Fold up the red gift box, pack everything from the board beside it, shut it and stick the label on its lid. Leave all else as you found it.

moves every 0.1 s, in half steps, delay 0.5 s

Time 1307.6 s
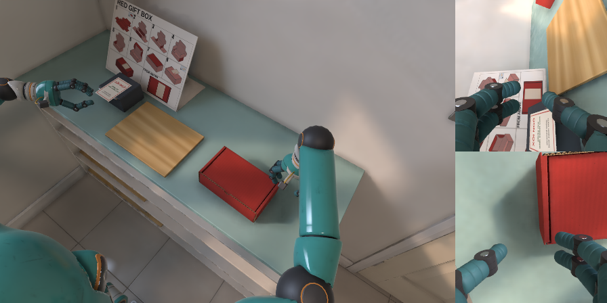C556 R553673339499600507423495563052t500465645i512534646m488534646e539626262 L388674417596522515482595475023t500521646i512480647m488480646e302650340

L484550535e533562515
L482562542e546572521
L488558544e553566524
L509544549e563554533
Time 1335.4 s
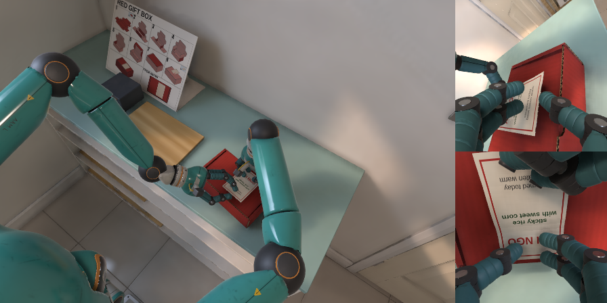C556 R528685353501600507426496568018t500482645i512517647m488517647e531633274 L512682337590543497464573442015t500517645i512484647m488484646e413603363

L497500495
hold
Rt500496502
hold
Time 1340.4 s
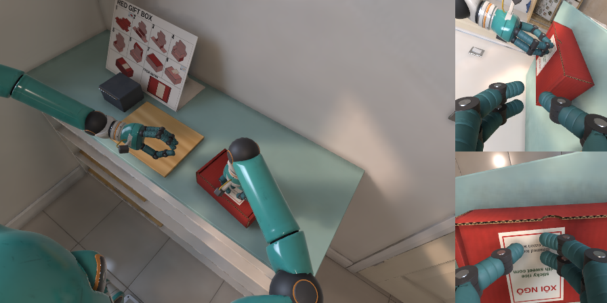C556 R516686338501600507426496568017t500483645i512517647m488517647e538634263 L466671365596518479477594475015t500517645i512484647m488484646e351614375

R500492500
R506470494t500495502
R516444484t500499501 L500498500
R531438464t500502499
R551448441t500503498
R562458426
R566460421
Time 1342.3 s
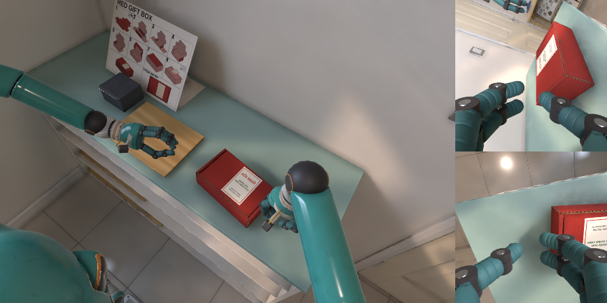C556 R540663309500600507426495567018t500482645i512517647m488517647e546621232 L466670365596518479477594475015t500517645i512484647m488484646e351614375

hold
hold
hold
hold
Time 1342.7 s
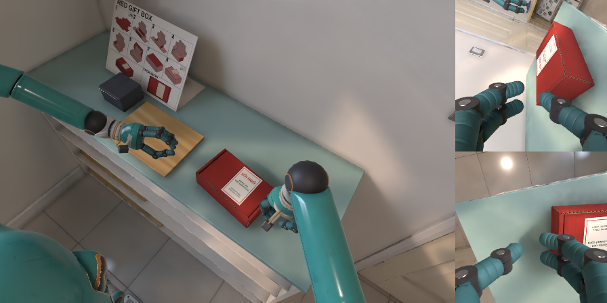C556 R540663309500600507426495568018t500482645i512517647m488517647e546621232 L466670365596518479477594475015t500517645i512484647m488484646e351614375

hold
hold
hold
hold
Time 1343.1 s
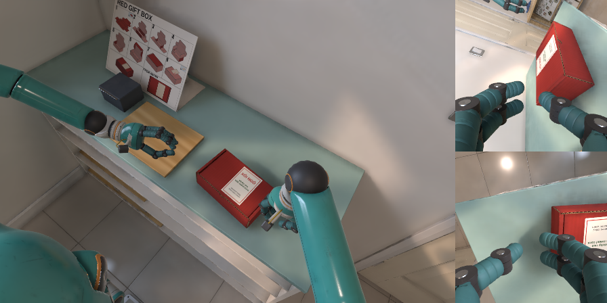C556 R540663309500600507426495568018t500482645i512517647m488517647e546621232 L466670365596518479477594475015t500517645i512484647m488484646e351614375

done
